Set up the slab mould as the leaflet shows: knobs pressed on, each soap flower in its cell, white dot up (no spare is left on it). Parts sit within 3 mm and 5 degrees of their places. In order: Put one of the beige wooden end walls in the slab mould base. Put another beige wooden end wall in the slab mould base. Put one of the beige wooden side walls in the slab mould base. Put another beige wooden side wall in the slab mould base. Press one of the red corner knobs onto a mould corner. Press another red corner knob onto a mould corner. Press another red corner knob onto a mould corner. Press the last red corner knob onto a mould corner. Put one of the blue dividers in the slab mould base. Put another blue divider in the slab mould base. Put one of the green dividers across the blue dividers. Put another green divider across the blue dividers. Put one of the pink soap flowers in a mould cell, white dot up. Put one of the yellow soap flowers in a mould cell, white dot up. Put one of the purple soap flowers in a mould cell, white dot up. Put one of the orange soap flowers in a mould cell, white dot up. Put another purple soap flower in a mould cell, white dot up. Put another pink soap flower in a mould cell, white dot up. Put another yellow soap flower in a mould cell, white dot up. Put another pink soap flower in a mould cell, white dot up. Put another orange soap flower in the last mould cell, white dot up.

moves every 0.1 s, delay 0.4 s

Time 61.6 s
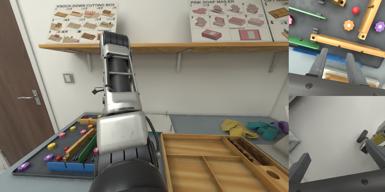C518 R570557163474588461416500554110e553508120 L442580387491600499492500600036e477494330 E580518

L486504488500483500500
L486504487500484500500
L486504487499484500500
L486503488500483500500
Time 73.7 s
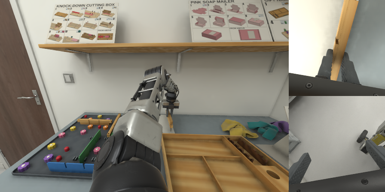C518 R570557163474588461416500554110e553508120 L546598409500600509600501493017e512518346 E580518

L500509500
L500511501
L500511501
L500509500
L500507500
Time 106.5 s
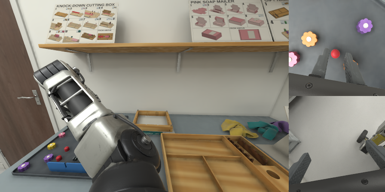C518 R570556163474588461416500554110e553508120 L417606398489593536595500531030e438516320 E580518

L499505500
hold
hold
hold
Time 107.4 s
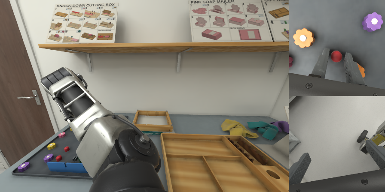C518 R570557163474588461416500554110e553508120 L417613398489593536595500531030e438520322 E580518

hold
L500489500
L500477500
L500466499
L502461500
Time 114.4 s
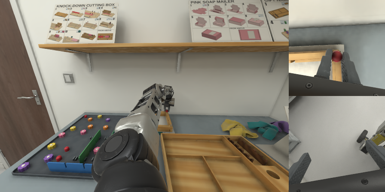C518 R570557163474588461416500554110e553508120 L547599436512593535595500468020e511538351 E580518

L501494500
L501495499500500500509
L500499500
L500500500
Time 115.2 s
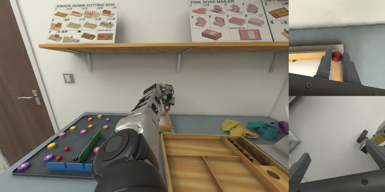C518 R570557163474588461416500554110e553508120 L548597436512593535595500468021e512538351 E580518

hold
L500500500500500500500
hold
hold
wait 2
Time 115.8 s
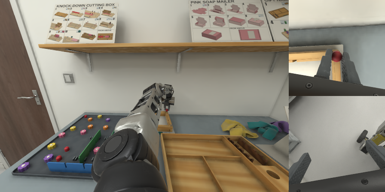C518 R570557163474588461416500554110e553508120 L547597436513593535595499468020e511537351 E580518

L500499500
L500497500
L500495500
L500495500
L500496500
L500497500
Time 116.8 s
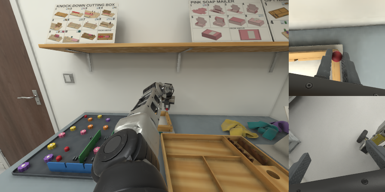C518 R570557163474588461416500554110e553508120 L548595436512593535595500468020e511536351 E580518

L499502500503500500500
L499504500
L499505500501500500500
L500506500
L500505500
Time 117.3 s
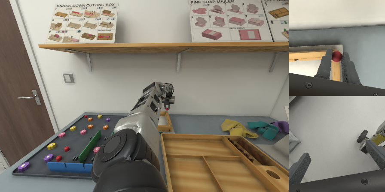C518 R570557163474588461416500554110e553508120 L547595436512592537595501468020e509534351 E580518

L500505500
L500506500
L500506500
L500505500
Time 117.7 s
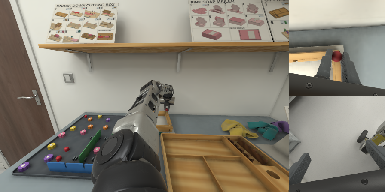C518 R570557163474588461416500554110e553508120 L547597436512592538595501468020e508534352 E580518

L500506500
L500508500
L500509500
L500510500
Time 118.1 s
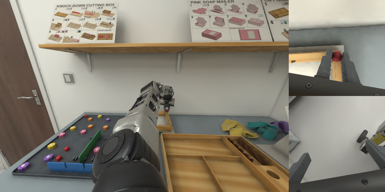C518 R570557163475588461416500554110e553508120 L547599436512591539595501468020e509535352 E580518

hold
hold
L500509500
L500507500
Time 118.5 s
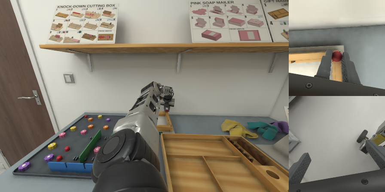C518 R571557163475589461416500554110e553508120 L548599437513591539595501468020e509536352 E580518

L500505500
L500503500
L500502500
L500501500
hold
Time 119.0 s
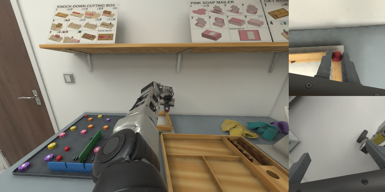C518 R570557163475588461416500554110e553508120 L548599436512591539595501468020e509535352 E580518

hold
L500500500500500500509
hold
L500500500500500500509
L500500500500500500509
hold
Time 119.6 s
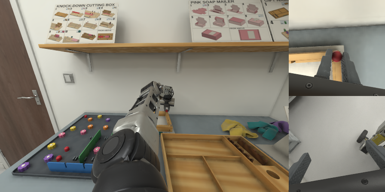C518 R570557163475588461416500554110e553508120 L547599436512591539595501468020e508535352 E580518

L500500500500500500509
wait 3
L500499500
L500498500
L500497500
L500496500
L500495500
L500495500500500500509
L500495500501500500509
hold
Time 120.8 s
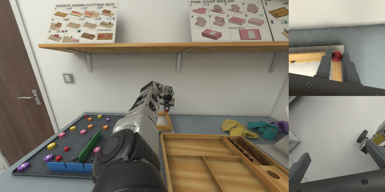C518 R570557163474588461416500554110e553508119 L547599436513592538595500468021e508535351 E580518

hold
hold
hold
hold
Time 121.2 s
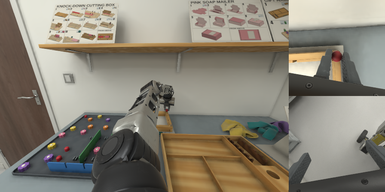C518 R570557163475588461416500554110e553508120 L547597436513591539595501468021e508534352 E580518

hold
L500500500499500500490
hold
hold
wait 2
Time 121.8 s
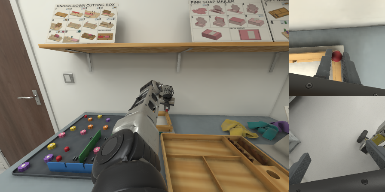C518 R570557163474588461416500554110e553508120 L547597436513592538595501468020e508534352 E580518

hold
L500498500
L500496500
L500495500
L500495500
L500496500
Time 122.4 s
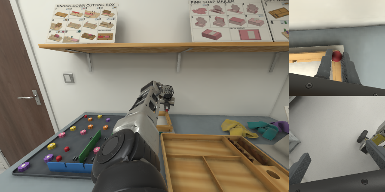C518 R570557163474588461416500554110e553508120 L547597436513592538595500468020e508534351 E580518

L500497500
hold
hold
hold
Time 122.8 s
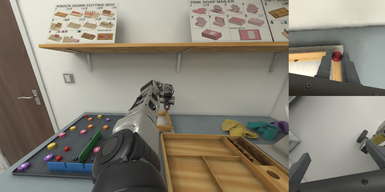C518 R570557163474588461416500554110e553508120 L547595436512592538595501468020e508534351 E580518

L500501499
L500502499
L500502500
L500503499
hold
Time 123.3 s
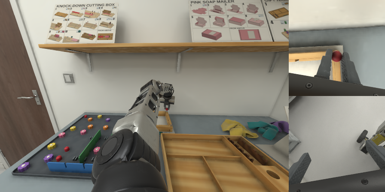C518 R570557163474588461416500554110e553508120 L547595436513592538595500468020e508533351 E580518

L500502499
hold
hold
L500502500500500500500
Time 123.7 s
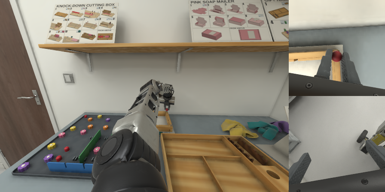C518 R570557163474588461416500554110e553508120 L547596436513592538595500468020e508533351 E580518

L500503500
L499504500
L499505500
hold
hold
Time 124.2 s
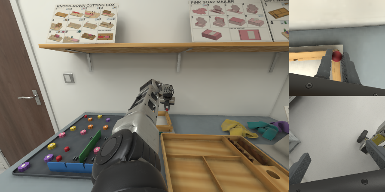C518 R570557163475588461416500554110e553508120 L548596436513591539595501468020e508533352 E580518

hold
L499506500
L499507500
hold
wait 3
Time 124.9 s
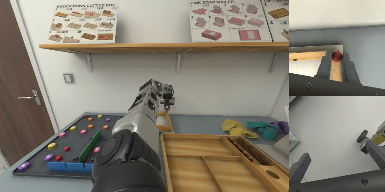C518 R570557163475588461416500554110e553508120 L548596436513591539595501468020e507533352 E580518

hold
L500500499
hold
L500501499
hold
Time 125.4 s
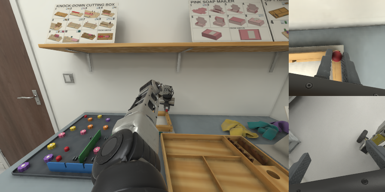C518 R570557163474588461416500554110e553508119 L547598436513591539595501468020e507534351 E580518

hold
hold
L500501499
hold
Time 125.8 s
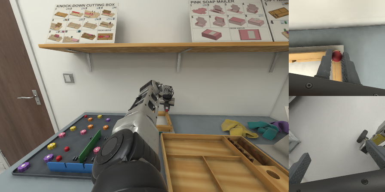C518 R570557163474588461416500554110e553508120 L547598436513591539595501468020e508534352 E580518

L500502498
hold
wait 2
L500502499
hold
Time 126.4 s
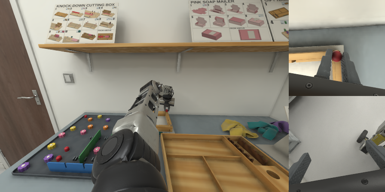C518 R570557163474588461416500554110e553508120 L547598436513591539595501468020e507534352 E580518

L500503499
hold
hold
L500502498
hold
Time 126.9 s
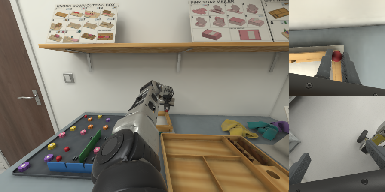C518 R570557163474588461416500554110e553508120 L547599436513591539595501468020e508534352 E580518

hold
L500503498
L500504498
L500505498
hold
L500506498
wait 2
L500505498
L500504498
L500502498
L500501498
L500500498
hold
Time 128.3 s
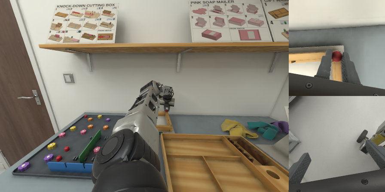C518 R570557163475588461416500554110e553508120 L547599436512591539595501468020e508534352 E580518

hold
L500499498
hold
L500498498
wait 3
L500497498
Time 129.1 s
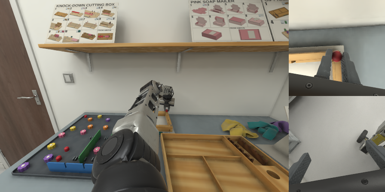C518 R570556163474588461416500554110e553508119 L547599436513591539595501468020e508534351 E580518

hold
hold
L500498498
L500498498500500500514
L500499499499500500510
hold
L500500500
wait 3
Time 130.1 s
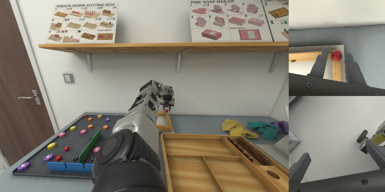C518 R570557163475588461416500554110e553508120 L547598436513592538595500468030e508535352 E580518

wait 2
Le495502501
hold
Le494505501
hold
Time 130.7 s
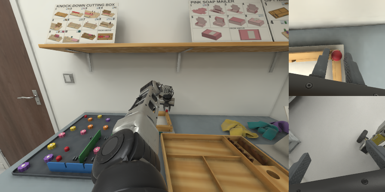C518 R570557163474588461416500554110e553508120 L547598436513592538595500468030e508534352 E580518

Le494507501
hold
L499500500e495506501
L500492498e489502501
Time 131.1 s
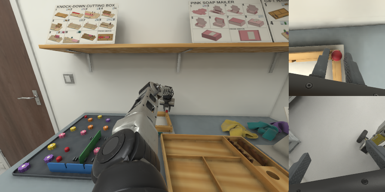C518 R570557163474588461416499554110e553509119 L547599436513592538595500468030e506537352 E580518

L497482494e483495502
L492475489500499500500e471495502
L485474485500498500500e461508502
L477479483500497500500
